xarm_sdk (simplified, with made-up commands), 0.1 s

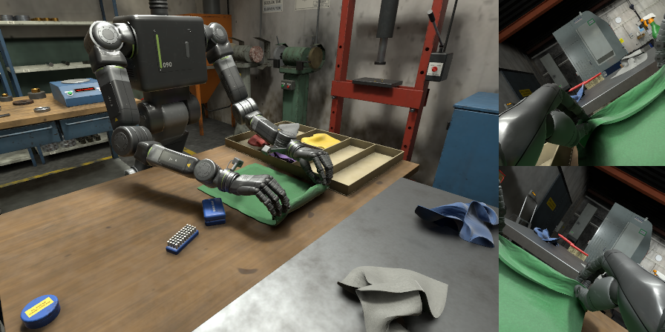R 653 -102 854, 69 23 -69, 68 13 72, 1, tips 17 45 122, 20 62 127, 4 60 126, -13 52 122, -27 54 109. L 653 93 853, 68 -23 -69, -69 12 -72, 0, tips 15 -40 123, 17 -57 127, 2 -53 125, -13 -47 122, -27 -49 109. Base. Camera 1051 -616 1272, -64 64 -42, 71 70 -2
right.set_servo_cartesian([653.4, -102.5, 853.7, 133.8, -4.1, 104.8])
right.set_gripper_position(5)
right.move_thumb(17.0, 45.3, 121.6)
right.move_index(20.4, 61.6, 126.8)
right.move_middle(3.8, 60.1, 126.1)
right.move_ring(-12.6, 51.9, 121.9)
right.move_little(-27.5, 53.7, 109.4)
left.set_servo_cartesian([652.7, 93.4, 853.3, -133.9, -4.3, -104.4])
left.set_gripper_position(4)
left.move_thumb(14.7, -39.8, 123.4)
left.move_index(17.2, -57.3, 126.6)
left.move_middle(2.5, -53.3, 125.3)
left.move_ring(-12.9, -46.9, 121.8)
left.move_little(-27.4, -49.2, 109.2)
base.move(0.0, 0.0, 0.0)

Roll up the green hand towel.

right.set_servo_cartesian([645.4, -102.7, 854.4, 133.4, -4.1, 102.9])
right.set_gripper_position(0)
right.move_thumb(19.2, 66.5, 110.7)
right.move_index(19.7, 39.9, 118.5)
right.move_middle(4.1, 50.0, 121.8)
right.move_ring(-12.6, 51.5, 121.7)
right.move_little(-27.4, 53.7, 109.4)
left.set_servo_cartesian([644.7, 93.9, 853.9, -133.5, -4.1, -102.4])
left.set_gripper_position(1)
left.move_thumb(19.7, -67.7, 109.4)
left.move_index(19.9, -35.1, 117.4)
left.move_middle(4.5, -43.7, 120.8)
left.move_ring(-12.8, -47.8, 121.9)
left.move_little(-27.0, -49.9, 109.2)
